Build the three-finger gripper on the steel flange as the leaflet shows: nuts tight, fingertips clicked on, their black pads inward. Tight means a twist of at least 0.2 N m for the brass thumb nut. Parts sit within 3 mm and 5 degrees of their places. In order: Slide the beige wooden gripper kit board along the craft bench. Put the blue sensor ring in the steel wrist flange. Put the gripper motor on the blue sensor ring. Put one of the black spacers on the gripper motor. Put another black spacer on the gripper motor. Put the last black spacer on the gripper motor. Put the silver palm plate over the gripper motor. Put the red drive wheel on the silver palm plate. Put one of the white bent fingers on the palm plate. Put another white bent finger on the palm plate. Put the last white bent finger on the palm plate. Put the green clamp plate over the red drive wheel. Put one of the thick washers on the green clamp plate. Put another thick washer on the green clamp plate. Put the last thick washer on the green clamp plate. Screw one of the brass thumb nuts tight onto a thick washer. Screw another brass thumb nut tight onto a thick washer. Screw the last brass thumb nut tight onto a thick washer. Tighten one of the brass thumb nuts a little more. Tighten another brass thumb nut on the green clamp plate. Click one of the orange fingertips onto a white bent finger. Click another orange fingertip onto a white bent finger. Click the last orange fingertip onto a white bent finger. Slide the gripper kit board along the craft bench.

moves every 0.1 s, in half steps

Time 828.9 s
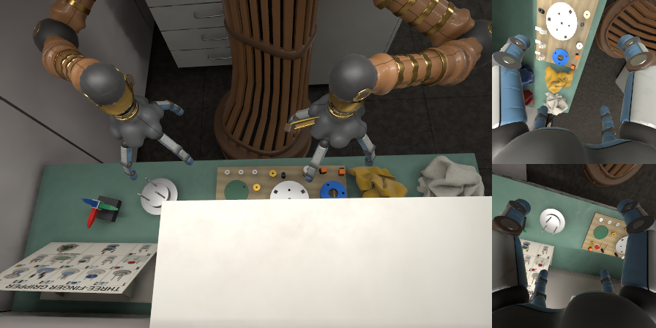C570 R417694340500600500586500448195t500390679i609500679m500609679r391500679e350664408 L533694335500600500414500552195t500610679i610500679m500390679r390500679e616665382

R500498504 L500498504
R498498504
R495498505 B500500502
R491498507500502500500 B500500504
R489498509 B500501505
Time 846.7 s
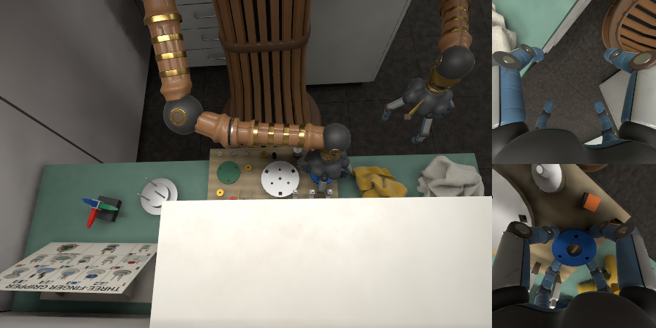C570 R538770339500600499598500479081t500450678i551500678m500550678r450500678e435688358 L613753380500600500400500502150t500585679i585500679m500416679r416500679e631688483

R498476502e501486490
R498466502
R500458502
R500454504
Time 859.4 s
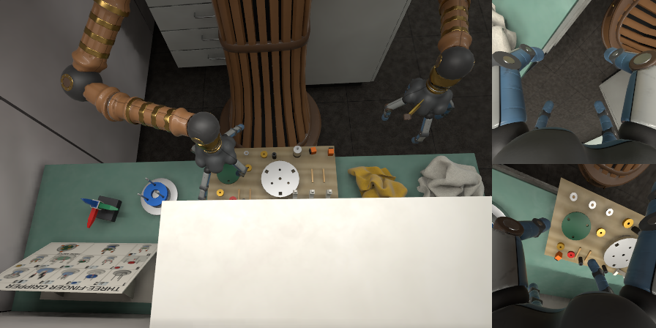C570 R456748340500600500590500457106t500431679i646500658m500556679r354500658e361685384 L613753380500600500400500502150t500585679i585500679m500416679r416500679e631688483

R583494527500496500500t500512500m500487500
R585496527500494500500t500512500m500487500
R585498527t500513500m500487500
R585500527500496498500t500513500m500488500
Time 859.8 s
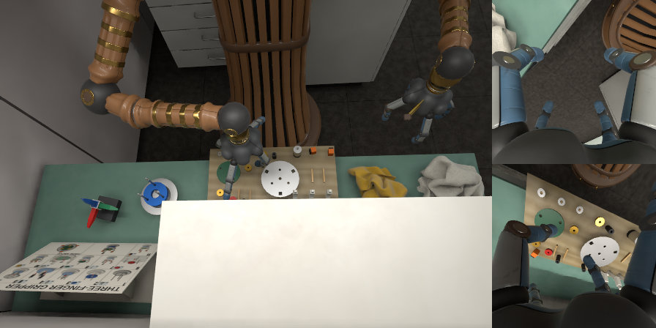C570 R475747346500600500592500460074t500447679i646500658m500540679r354500658e376688375 L613753380500600500400500502150t500585679i585500679m500416679r416500679e631688483

R583500527500494498500t500513500m500494500
R583502527t500513499m500496499e573508467
R583506527500496500500t500506499m500497499
R585506527498494498500t500504498i498500502m500490496r502500502
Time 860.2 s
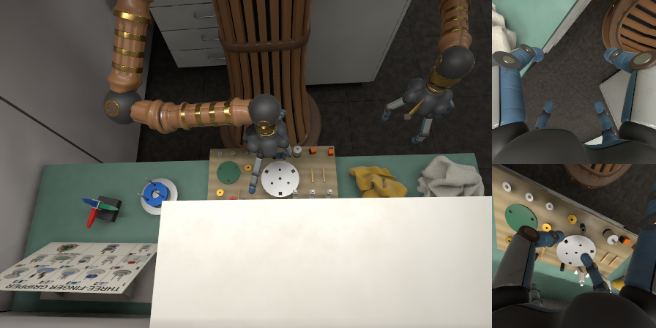C570 R494748351499600501593501463051t500462679i646500658m500533679r354500658e393691367 L613753380500600500400500502150t500585679i585500679m500416679r416500679e631688483

R585508527498494498500t500501500i500500499m500499500r499500500
R581512528t500503501m500502501
R571512525500496498500
R558510519i503500497m500501500e554500489
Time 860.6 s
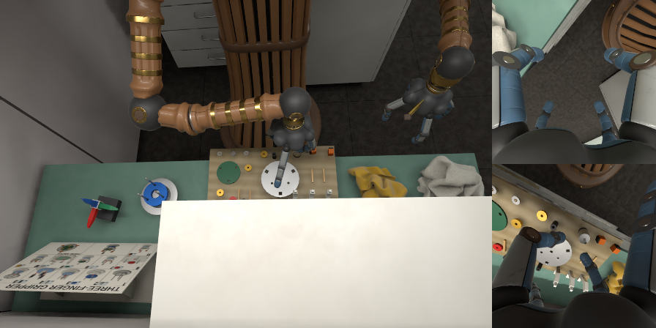C570 R513750357499600501594501466047t500465679i641500662m500532679r354500658e410693364 L613753380500600500400500502150t500585679i585500679m500416679r416500679e631688483

R537506513498498498500t500506497i502500498m500490496r502500502
Rt500502500i505500496m500501500r500500499
hold
Ri505500496r497500497
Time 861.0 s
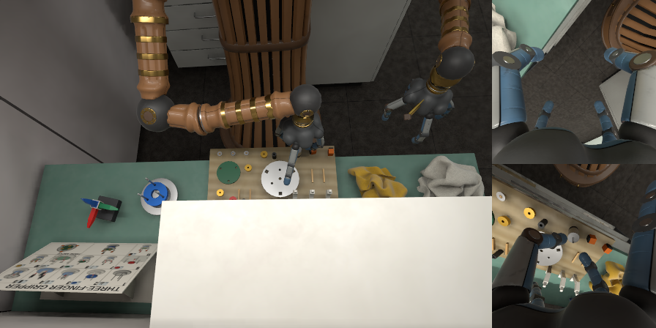C570 R518751358500600500594500467043t500468678i643500661m500530678r358500661e414693363 L613753380500600500400500502150t500585679i585500679m500416679r416500679e631688483

R498500502i504500496
R500508502i502500498r495500496
R498522504r495500496
R496530503r498500498
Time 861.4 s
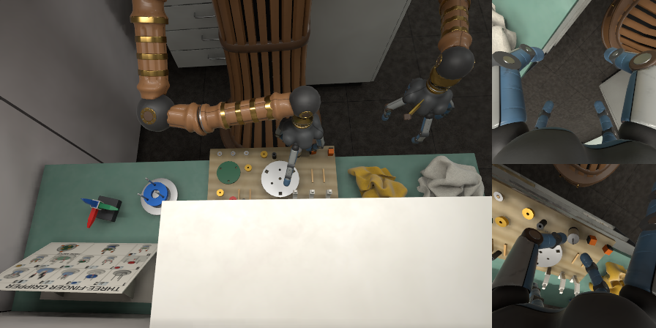C570 R518754358500600500595500467045t500467679i646500657m500532678r354500658e414694364 L613753380500600500400500502150t500585679i585500679m500416679r416500679e631688483

R496534501
R496532501r499500499
R496528503
R498522502
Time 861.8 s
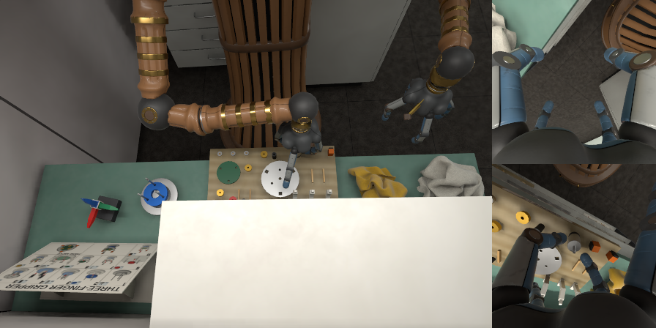C570 R517761358500600500595500467046t500467679i646500657m500532678r356500659e413696366 L613753380500600500400500502150t500585679i585500679m500416679r416500679e631688483

R498520502
R498514502
hold
hold
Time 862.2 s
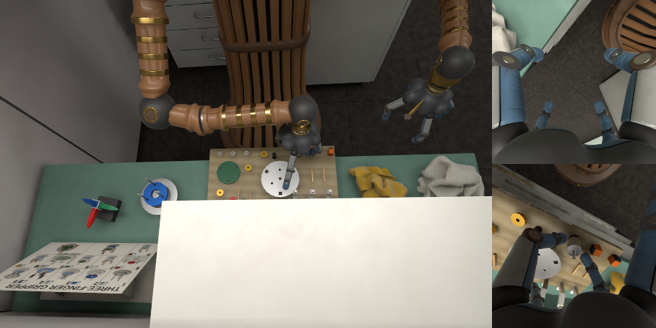C570 R517764358500600500594500467046t500467679i646500657m500532678r355500659e413697367 L613753380500600500400500502150t500585679i585500679m500416679r416500679e631688483

Rt500503500m500498500r499500499
Rt500509500m500492500
Rt500512500m500489500
Rt500511500m500488500r498500498
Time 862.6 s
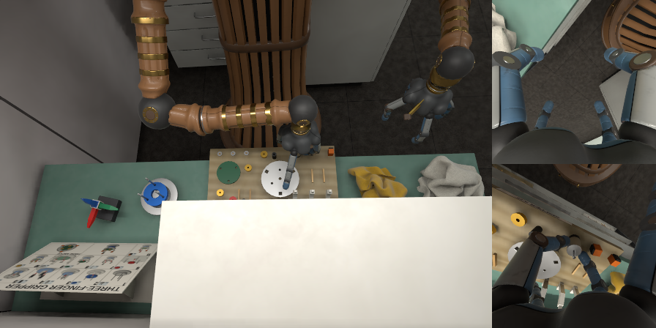C570 R517764358500600500594500467031t500476679i646500657m500526679r356500660e413697367 L613753380500600500400500502150t500585679i585500679m500416679r416500679e631688483

Rt500506500m500495500
Rt500503498m500496498
Rt500508495i495500504m500488493r501500500
Rt500513492i493500506m500481489r504500504
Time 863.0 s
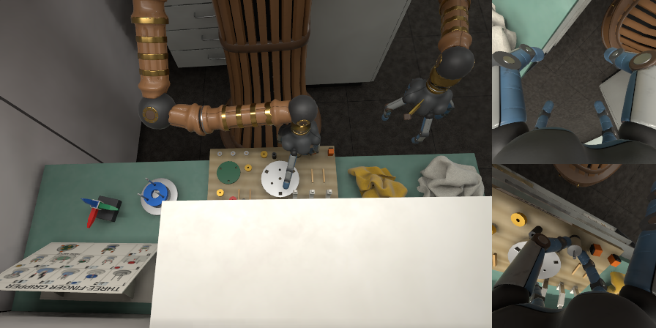C570 R517764358500600500594500467024t500479679i643500660m500523679r359500662e413697367 L613753380500600500400500502150t500585679i585500679m500416679r416500679e631688483

Rt500514492i492500506m500479488r507500506
R498486502t500514492i492500506r507500505
R498472502i492500506r507500505
R498462502i492500505r507500505
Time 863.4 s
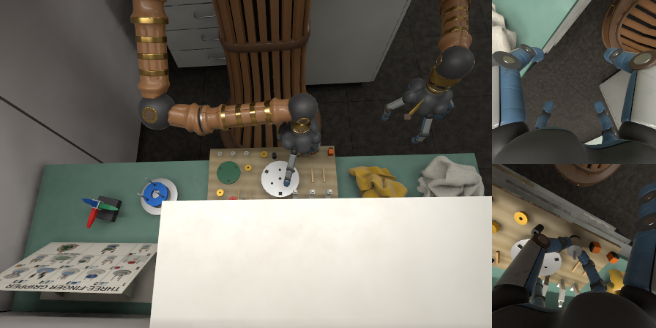C570 R517761358500600500594500467023t500480678i634500667m500523679r368500668e413697366 L613753380500600500400500502150t500585679i585500679m500416679r416500679e631688483

R498460502i492500505m500479488r507500505e502484484
R500474502i492500505
R500490504i492500505r501500501
Ri491500505r499500499
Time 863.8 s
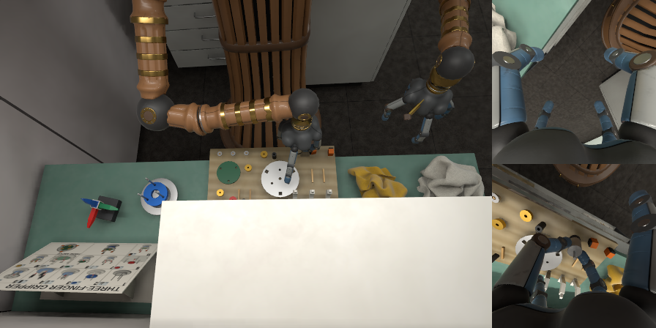C570 R517756358500600500594500467023t500480678i624500673m500522679r373500672e413695364 L613753380500600500400500502150t500585679i585500679m500416679r416500679e631688483

R498498502i492500504
hold
Ri496500502
R496498501
hold
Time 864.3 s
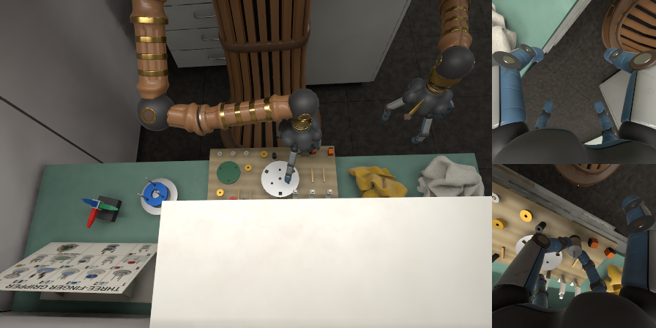C570 R517756358500600500594500467023t500480678i616500677m500522679r376500674e413695364 L613753380500600500400500502150t500585679i585500679m500416679r416500679e631688483

hold
hold
R470486494500502500500
R443472487500506500500
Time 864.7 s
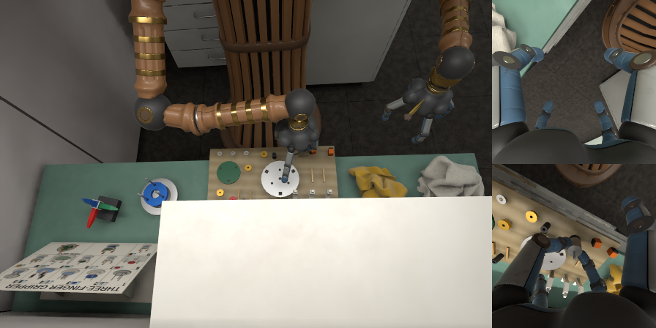C570 R513754357500600500594500466023t500480678i616500677m500522679r376500674e411695365 L613753380500600500400500502150t500585679i585500679m500416679r416500679e631688483

R422460480500510498500
R412456477500510500500e420466494
R408454474500512500500e415444483
R408454474502512502500e420454498
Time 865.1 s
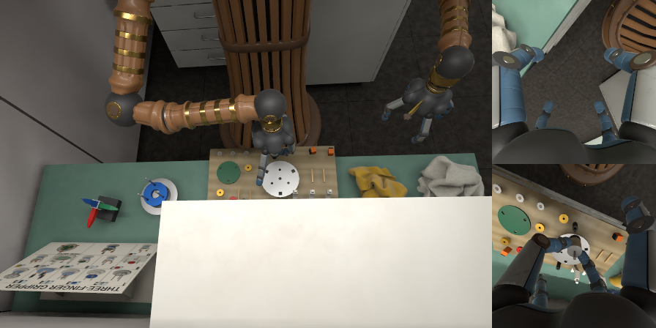C570 R494745352501600499591499458023t500480678i615500677m500522679r376500674e393688365 L613753380500600500400500502150t500585679i585500679m500416679r416500679e631688483

R408454476502510502500e419448500
R408456476502510500500e416434497
R406460476502512500500e418446512
R405462474502512502500e424466527
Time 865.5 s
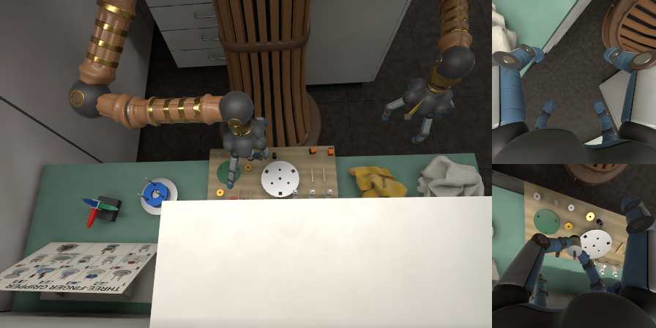C570 R474736346501600500587499451023t500480678i615500677m500522679r376500674e374677367 L613753380500600500400500502150t500585679i585500679m500416679r416500679e631688483

R403468474500512502500e427474537
R401476473500512500500e428476543
R399484473502512500500e429478550
R398490475502510502500e437480551
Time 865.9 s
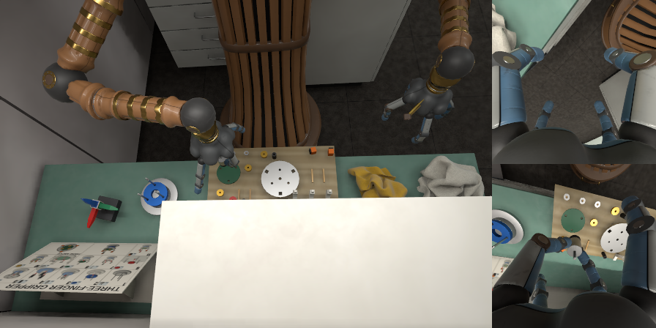C570 R452732340501600500582499443023t500480678i615500677m500522679r376500674e357672378 L613753380500600500400500502150t500585679i585500679m500416679r416500679e631688483

R399494473500510502500e441480551
R401498473500512502500e445484554
R401498473500512500500e451484554
R399498473500512500500e455482553
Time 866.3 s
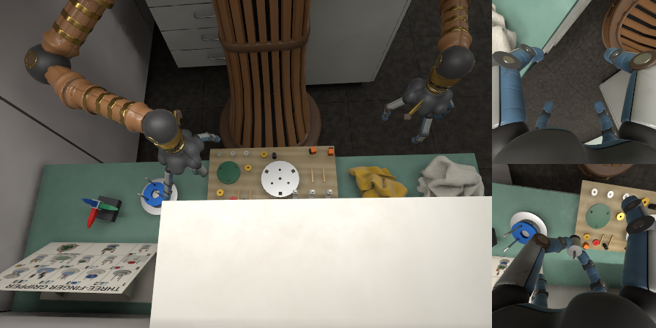C570 R430731334501600500577499437023t500480678i615500677m500522679r376500674e344668390 L613753380500600500400500502150t500585679i585500679m500416679r416500679e631688483

R399498473500512502500e458480549
R399500473500512502500e464482546
R401500473500510502500e468484542
R401502473500508502500e471484541
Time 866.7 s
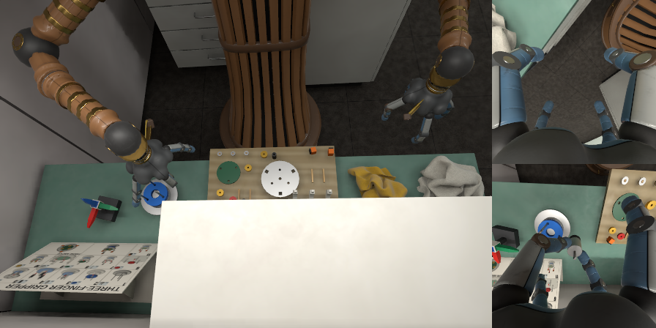C570 R408732327501600500572500431023t500480678i615500677m500522679r376500674e336665401 L613753380500600500400500502150t500585679i585500679m500416679r416500679e631688483

R403510474500510502500e477490537
R408522476498512500500e484496534
R434542484498512500500
R461560491500510502500
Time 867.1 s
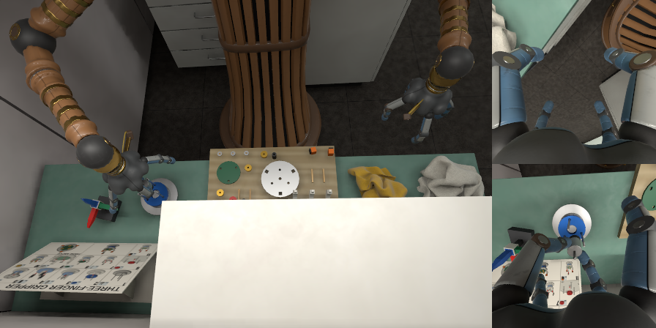C570 R391737323501600500567499425023t500480678i615500677m500522679r376500674e332664409 L613752380500600500400500502150t500585679i585500679m500416679r416500679e631688483

R484566498e517542510
R498562500498502502500e521548511
R504552502
R503538504
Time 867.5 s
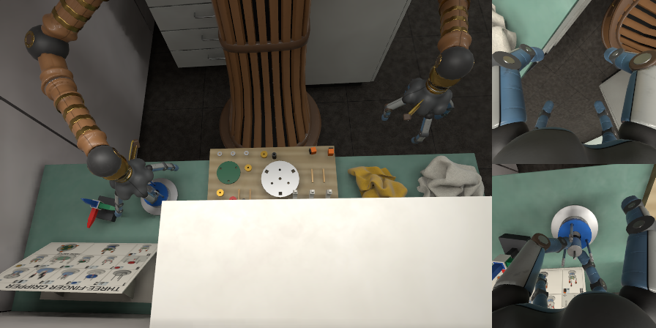C570 R389751322501600500565500424023t500480678i615500677m500522679r376500674e336673411 L613753380500600500400500502150t500585679i585500679m500416679r416500679e631688483

R501520504
R502506502
hold
hold
hold
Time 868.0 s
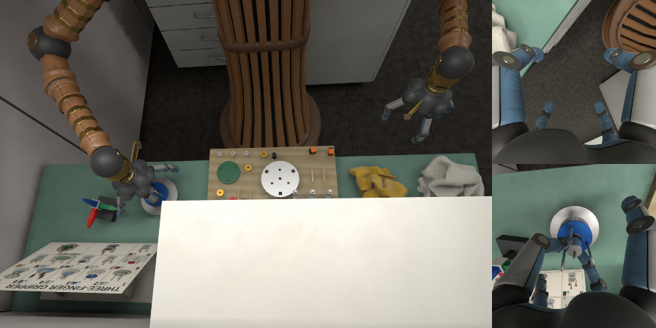C570 R390754322500600500565500424023t500480678i615500677m500522679r376500674e337674412 L613753380500600500400500502150t500585679i585500679m500416679r416500679e631688483

hold
hold
R502496502
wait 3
R500504504
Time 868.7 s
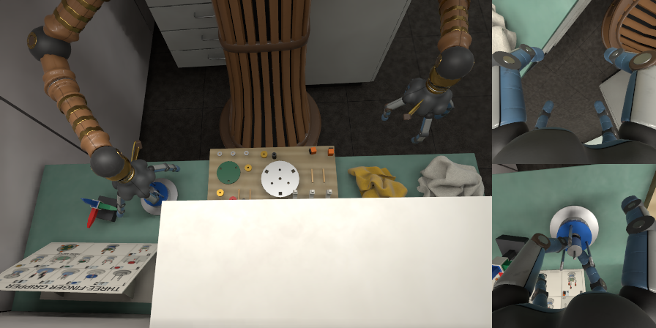C570 R390754322500600500565500424023t500480678i615500677m500522679r376500674e337674412 L613753380500600500400500502150t500585679i585500679m500416679r416500679e631688483

R500508504
R500508504
R500506502t500513493m500478487
R500508502
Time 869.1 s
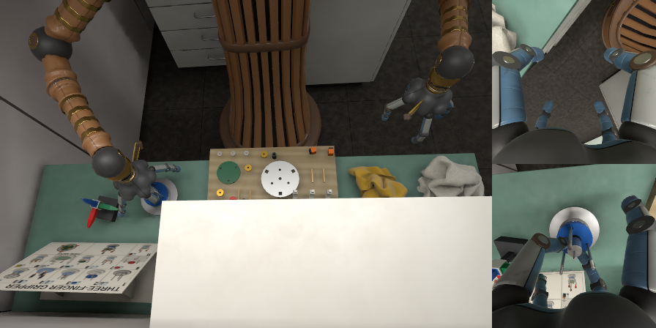C570 R390756322500600500565500424023t500480679i615500677m500522679r376500674e337675412 L613752380500600500400500502150t500585679i585500679m500416679r416500679e631688483

R500510502
R500512502
R500512502
R500508502
